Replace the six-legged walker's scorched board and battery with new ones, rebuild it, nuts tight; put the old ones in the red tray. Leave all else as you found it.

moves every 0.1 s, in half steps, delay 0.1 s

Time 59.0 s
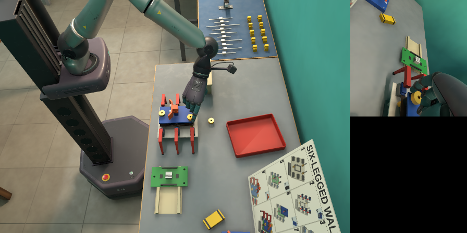C554 R500714411491599504462500407057t515500625i516599625m506544574r490540566l479539560e445610462

R506500517i500494501
R498500516
R490500515i499500500
R476498513
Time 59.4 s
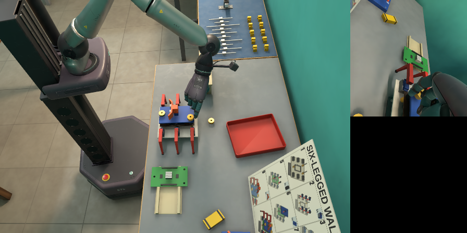C554 R501714414491600504463500407053t515500625i516592626m506544574r490540566l479539560e445611463

R465498513
R461498507i499503500
R464498501i498506499
R472498489i499507499
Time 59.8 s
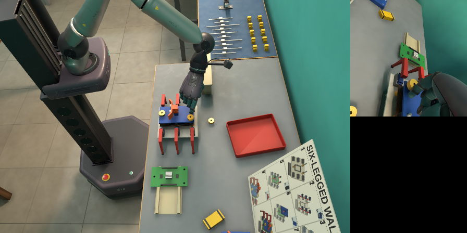C554 R496714417491600504463500407052t515500625i515589626m506544574r490540566l479539560e443608465

R479498481i499508499
R489500475i500507499
R497500476i501505499
R512498480i502502499e508508483
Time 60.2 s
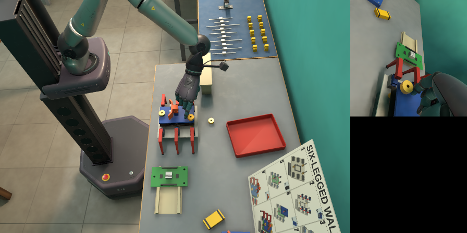C554 R493714414491600504462500407056t515500625i513598625m506544574r490540566l479539560e441607465

R522498483i502499500
R519498477
R509498473i502494502
R497498476i501493502
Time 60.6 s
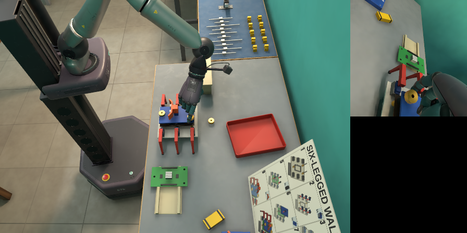C554 R496714410491599504462500407057t515500625i515600624m506544574r490540566l479539560e443608462

Ri500495501
R495498495i499498500
hold
hold
R493498495497500490500t500508500i500491500
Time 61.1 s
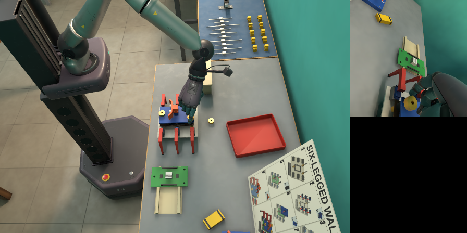C554 R495714408491600504463500407054t515500625i515594625m506544574r490540566l479539560e443609461

R489498489493500481500t500511500i500488500
R484496484494500483500i500489500
R483496478t500509500i500489500
R485496478497500496500t500509500i500488500
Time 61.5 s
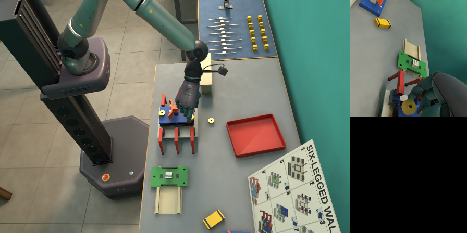C554 R494714406499600501463500407038t515510625i515582625m506544574r490540566l479539560e440606462

R487496477t500509500i500495500
Rt500509500i500495500
R495498493t500501499i500495499r500500499l500500499
Rt500502500i500497500r500499500
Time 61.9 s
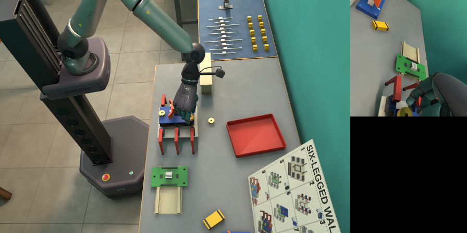C554 R492713402500600500463500407025t515519625i515575626m506544574r490540566l479539560e439605461

Rt501503499i501496499r500500499
Rt501508499i501493499m500500498r500500498l500500498
Rt500501500i500498500m500500501r500501500l500500501
Rt500504500i500496500m500500499r500500499l500500499
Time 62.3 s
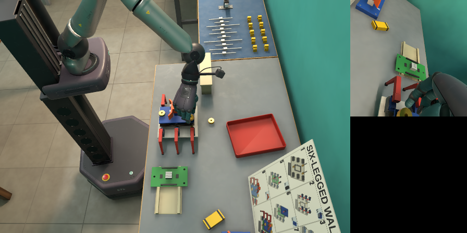C554 R492713402500600500463500407016t515524624i516567625m506544573r490540565l479539558e439605461

Ri499498501m500500501r500500501l500500501
Rm500500501
Rt500503500i500497500r500500501
Rt499503500i500495500
Rt500503501i501494500
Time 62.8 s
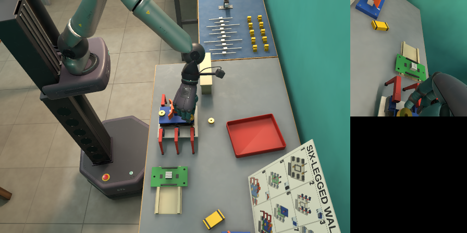C554 R492713402500600500463500407012t515527624i515565626m506543574r490540566l479539559e439605461

Rt500503501i499500500
Rt500502500i500496499
Rt501506498i501492497m500500498r500500499l500500499
Rt501510496i502487496m500500497r500500497l501500497
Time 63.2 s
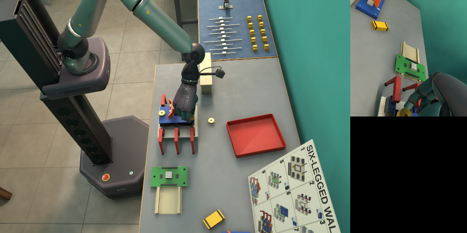C554 R492713402500600500463500407010t515529625i515564626m506544575r490540566l479539559e439605461

Rm500500497
Rt501511497i502487496m500500497r500500497
Rm500500497r500500497l501500498
Rm500500497l500500498
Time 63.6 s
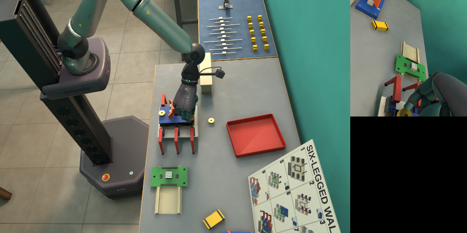C554 R492714402500600500463500407009t515530624i515563625m506544571r490540562l479539556e439605461

Rm500500497r500500497l500500498
R498498500500498500500m500500497r500500497l500500498
R498498500500486500500
R498498502500472500500m500500497r500501498l500501498
R498500502500464500500
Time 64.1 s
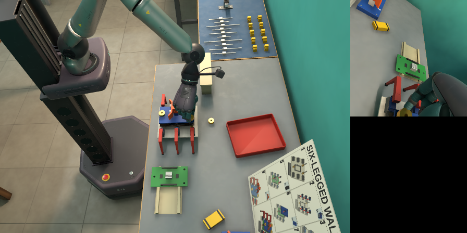C554 R492713402500600500465500406009t515530624i515563625m506544567r490540559l479539553e439605461

R500498502500460500500
R500498502500460500500m500501498r499501499l500501499
R498498502500460500500
R498496502500460498500
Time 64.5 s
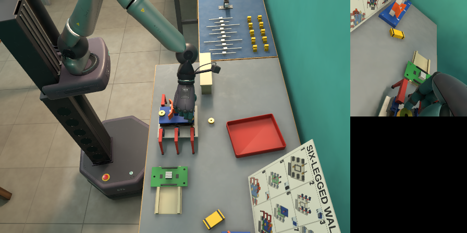C554 R492714402499600500487500401009t515530624i515563625m506544564r490541557l479541552e436602461

R496496503500462498500m500500499r500501499l500501499
R498492502502472498500
R498490502
R498490502500496500500
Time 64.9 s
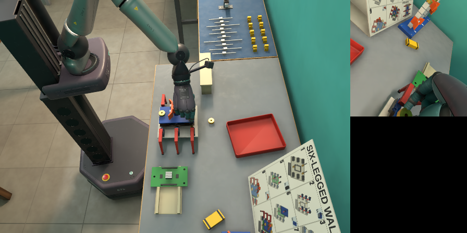C554 R492713402500600500510500400009t515530624i515563625m507545563r490542556l478542551e432599461

hold
hold
hold
R507492495500504500500
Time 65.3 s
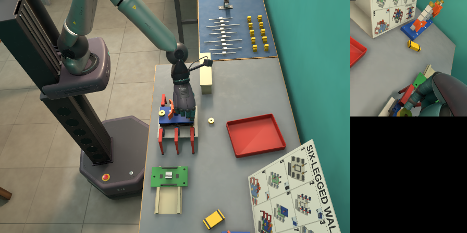C554 R492712403500600500512500401009t515529624i515563625m507545563r490542556l478542551e431598461

R519488489500508500500
R540502479500516500500e534526479
R559526470500522500500
R570554463500526500500
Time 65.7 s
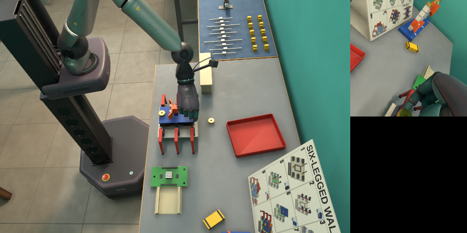C554 R497712400500600500506500400009t515529624i515563625m507545563r490542556l478542551e433600460

R570572463500526500500
R559582470500524500500
R544584478500518498500
R527578488500510498500
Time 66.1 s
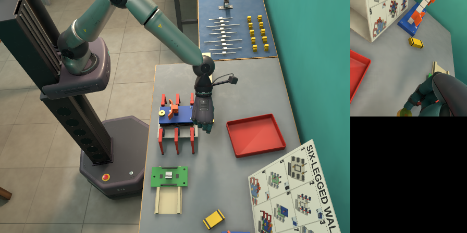C554 R508722395499600500491500400009t515529624i515563625m507545563r490542556l478542551e447614455

R513566494
R504554497
R500544500
R498528500e511520494
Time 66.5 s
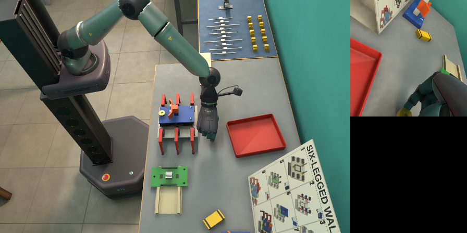C554 R511735393500600500487500401009t515529624i515563625m507545563r490542556l478542551e454625453

Re505510493
hold
hold
hold
Rt500506499i501494499
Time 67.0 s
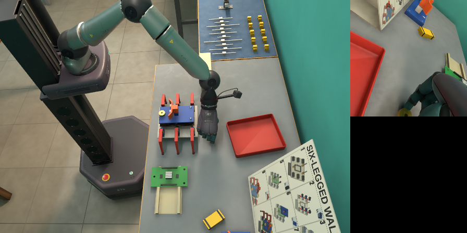C554 R511739393500600500487500401009t515529624i515563625m507545563r490542556l478542551e456627452

Rt499500500i500499500
Rt500498500i500502500
Rt500496500i500504500
Rt501493500i500508500m500500502r500499502l500499501
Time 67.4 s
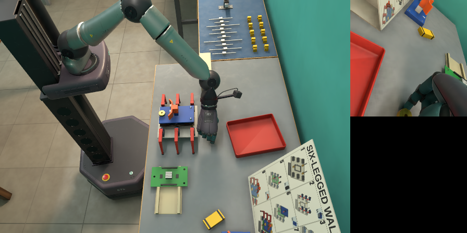C554 R511739393500600500487500401012t515527624i515564626m507545563r490542556l478542551e456627452

Ri500507500m500497504r500497503l501497503
Rt500497500m500498507r500499506l500499504
Ri500501500m500499507r500499504l500499503
R498488500m500500506r500500503l500501504
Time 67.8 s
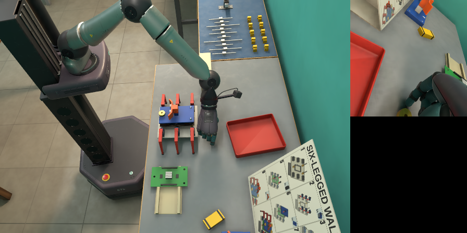C554 R511739393500600500487500401020t515522624i515571626m507543567r490540559l478540553e456627452

R500470502m500501505r500500502l501499504
R494448503500502500500m500500502r500500502l501499504
R485434506m500501502r500500502
R467420510500506500500r500500502
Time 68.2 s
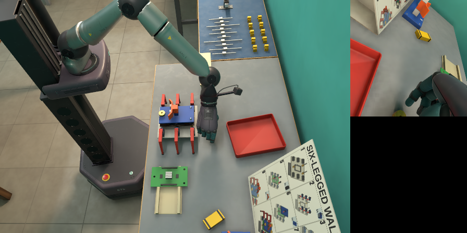C554 R511733393500600500486500401020t515522624i515572626m507543573r490540564l479539559e454624453

R444410517500508500500r500500502
R426406524500510500500
R415406527500512500500e424416524
R407410530500514502500e418420523
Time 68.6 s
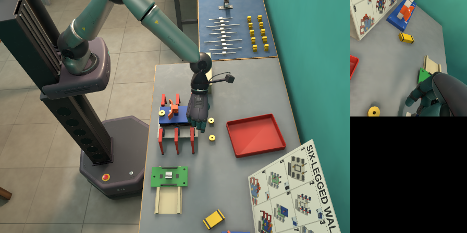C554 R501718396500600500482500402021t515522624i515572626m507544574r490540566l479539559e445612457

R401414533500516502500
R394424536500516502500
R386434539500516500500
R384460539500518500500
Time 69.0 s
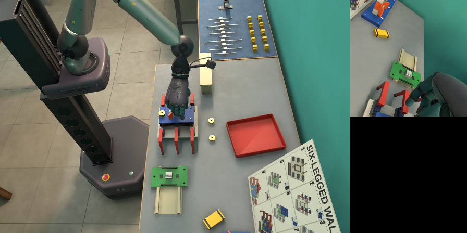C554 R484703402500600500473500404021t515522624i515572626m507544574r490540566l479539559e430597462

R386498539500518500500
R405536533500514502500
R438564522500508502500
R469572510
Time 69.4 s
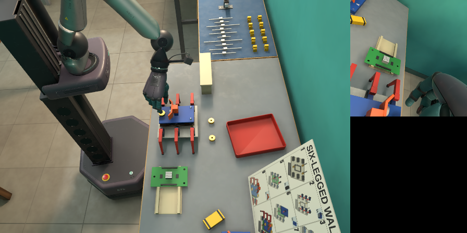C554 R466704409501600499464500407021t515522624i515572626m507544574r490540566l479539559e417590466

R488566504
R496546501e533518492
R498522500500502500500e517510492
Re505504493
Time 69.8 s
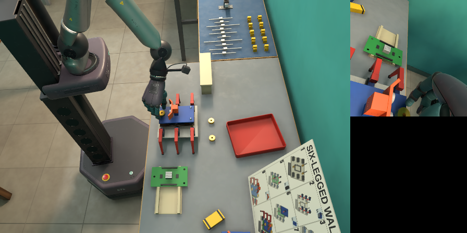C554 R464714410500600499463499407021t515522624i515572626m507544574r490540566l479539559e424594466

R498500500
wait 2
Rt500489500i500511500
R500500502500500498500t500477500i500523500
R503500510499500494500t500479500
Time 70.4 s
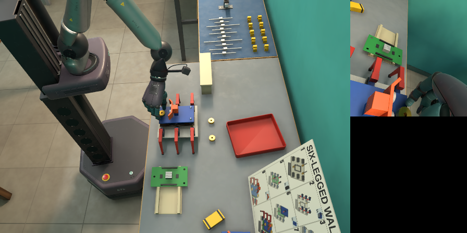C554 R464715410500600499462499407023t515520624i515573626m507544574r490540566l479539559e424594465

R507498519499498492500
R510496529497498490500
R515496534497498490500
R526498533497500492500
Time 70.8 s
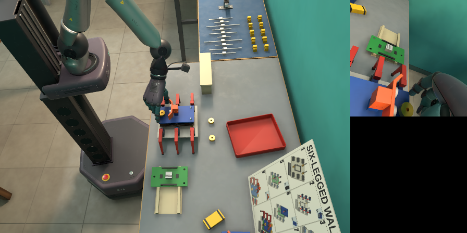C554 R465715413504600498463500407054t515500624i515594626m507544574r490540566l479539559e423593467

R536500530
R536502526
R527500523i500497500
R515498520
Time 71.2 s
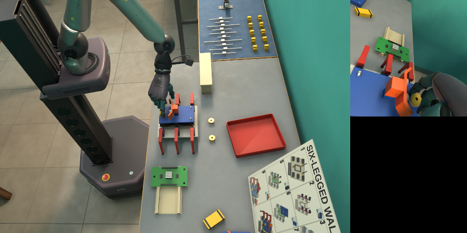C554 R471715418507600497463500407057t515499624i515598625m507544574r490540566l479539559e425594470

R504498518i499496500
R496498515i499498500
R487500512
R473500512i499500500
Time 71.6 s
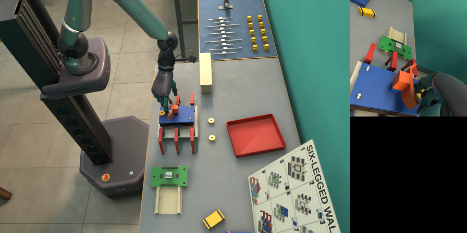C554 R473714421507600497463500407054t515499624i515593625m507544574r490540566l479539559e425595471

R461500513
R457500510i497499500
R456502502i494501499
R468500488i496506499
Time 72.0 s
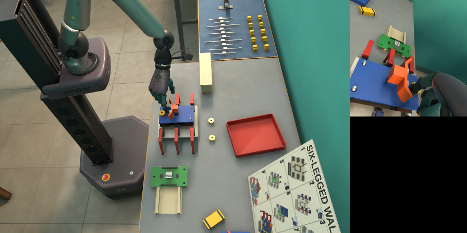C554 R469714424508600497464500407052t515499624i518588626m507544574r490540566l479539559e422593472

R479500479i496509499
R489498475i497510499
R499498478i499510498
R512498480i501508498
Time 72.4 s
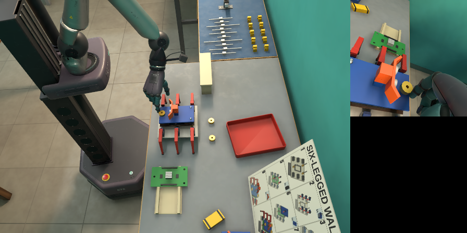C554 R465714423507600497463500407053t515499624i513590626m507544574r490540566l479539559e421592472

R524500483i502505499
R532500486i503501500
R535498489i504498501
R532498500i505494502
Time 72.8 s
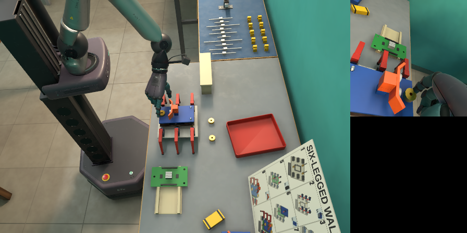C554 R468714419507600497462500407059t515499624i511603623m507544574r490540566l479539559e423593470

R524498511i503492503
R514500516i502492502
R506500517i500493501
R496500515i499497500
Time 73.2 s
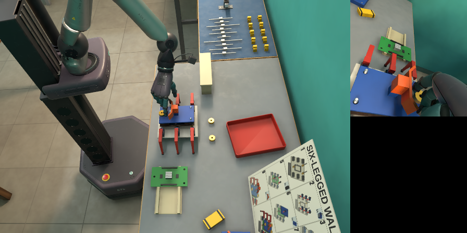C554 R473714420507600497463500407056t515499624i516596626m507544574r490540566l479539559e426595471

R486498514i499501500
R474498514i499502500
R463498513
R459498509
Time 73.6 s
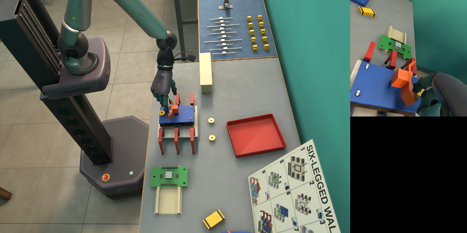C554 R472714423508600497463500407054t515499624i518593626m507544574r490540566l479539559e424594472

R462500501i497505499
R472500488i496507498
R477500479i496509498
R486500474i497511497
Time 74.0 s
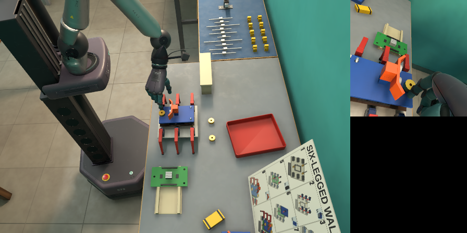C554 R466714424508600497464500407051t515499624i516587627m507544574r490540566l479539559e421592473

R497500476i499512498
R512500480i501509498
R524498483i502506499
R532498486i503502500
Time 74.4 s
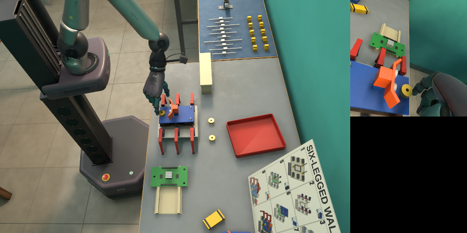C554 R465714421507600497463500407056t515499624i512597624m507544574r490540566l479539559e422593471

R535500489i503498501e519510489
R530500500i504494502
R523500509i503491503
R512498517i502492502
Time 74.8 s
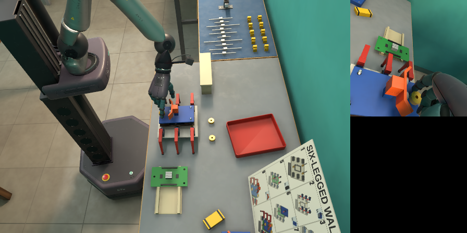C554 R471714418507600497462500407059t515499624i515602623m507544574r490540566l479539559e425594470

R506498517i500493502
R496498515
R490500513i499499500
R476500513
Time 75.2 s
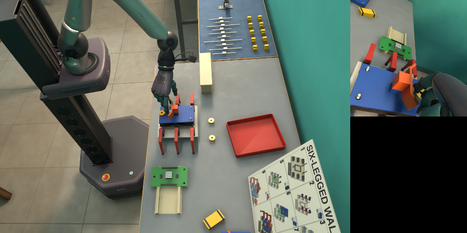C554 R473714421507600497463500407054t515499624i516594626m507544574r490540566l479539559e425595471

R464502515i498501499
R457502510
R460502501i497504499
R472500488i497507499
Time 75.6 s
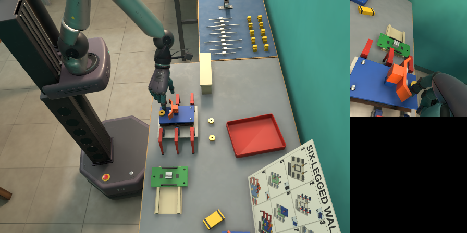C554 R470714424508600497464500407053t515499624i518590626m507544574r490540566l479539559e422593472

R479500479i497508499
R489500475i497510499
R499498478i499510498
R514498480i501508498
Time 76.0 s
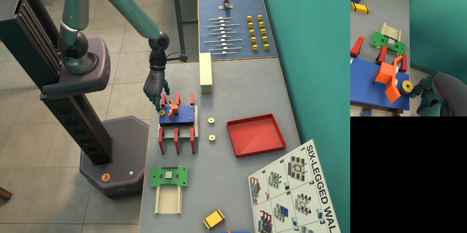C554 R465714422507600497463500407054t515499624i513592626m507544574r490540566l479539559e421592472

R522498481i502506499
R520498485i504504500
Ri505499501
Ri505495502
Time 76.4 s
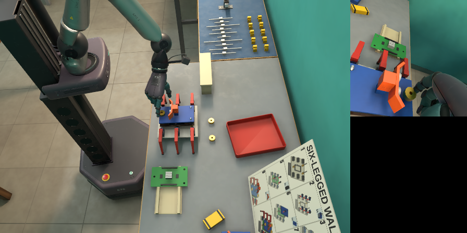C554 R467714419507600497462500407059t515499624i511603623m507544574r490540566l479539559e423593471

Ri504492502
Ri503490502
Ri502489502
Ri501488502
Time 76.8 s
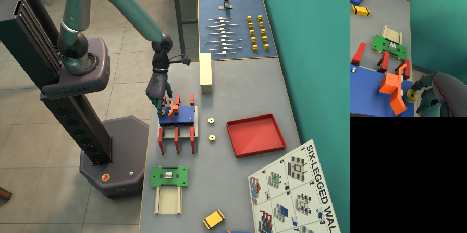C554 R468714419507600497462500407059t515499624i516602624m507544574r490540566l479539559e423593471

Ri501487502
R504498503i501486502
R514500502i501485503
R526500501i501484503
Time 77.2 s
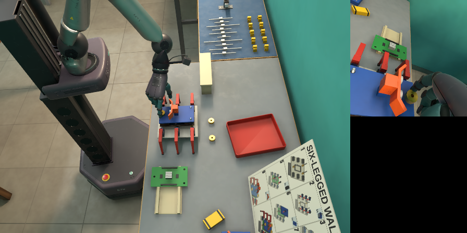C554 R468714418507600497462500407058t515499624i516600624m507544574r490540566l479539559e423593470

R529500506i500483503
R524500515i499483502
R513500521
R506498517i499501500
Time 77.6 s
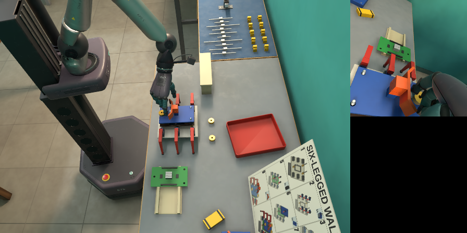C554 R472714419507600497463500407053t515499624i517590626m507544574r490540566l479539559e425595471

R498500512i499509499
R489500511i499511499
R473500512
R463500513
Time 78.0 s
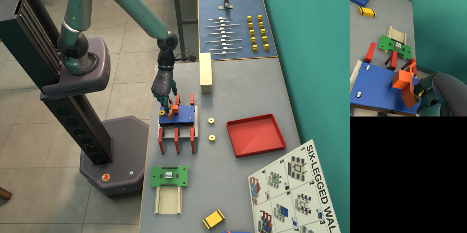C554 R472714422507600497463500407053t515499624i515591626m507544574r490540566l479539559e425595472

R457500508i498503499
R462500501i497506498
R472498488i497508498
R481498478i498510498
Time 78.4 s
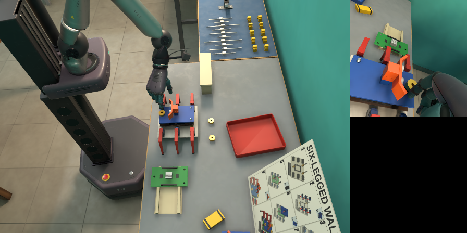C554 R468714424508600497464500407052t515499624i516588626m507544574r490540566l479539559e422593473

R489498475i499511498
R499500478
R512500480i502508499
R522498483e515506488
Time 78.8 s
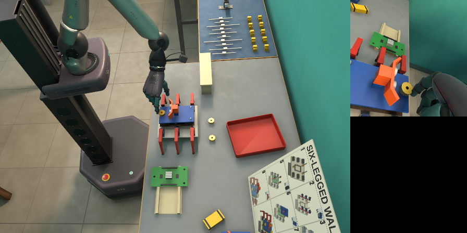C554 R465714421507600497463500407055t515499624i513595625m507544574r490540566l479539559e421592472

R532498484e517508488
R537498489i504498501
R534498498i504494502
R527500509i503491502
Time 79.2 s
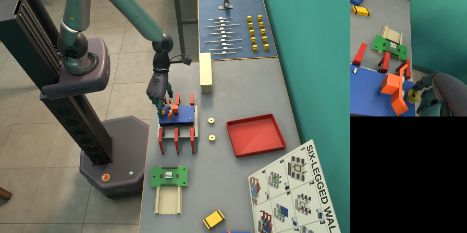C554 R469714418507600497462500407060t515499624i513604623m507544574r490540566l479539559e424594470

R514500516i501492502
R506500517i500493501
R496498515i499498501
R488498514i499500500
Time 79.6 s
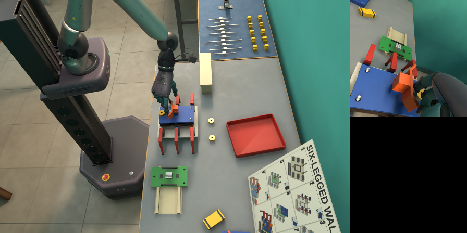C554 R473714420507600497463500407055t515499624i517595625m507544574r490540566l479539559e425595471

R474498514i499501500
R461500513
R457500508
R460502499i497504499
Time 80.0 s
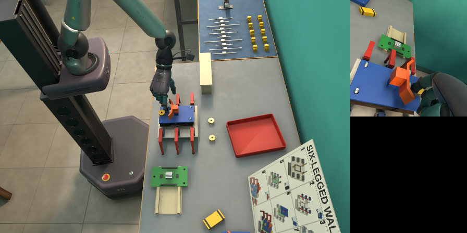C554 R471714424508600497464500407053t515499624i519591626m507544574r490540566l479539559e423593472

R472502488i496507498
R479502479i496509498
R489500475i497511498
R499500478i499511498
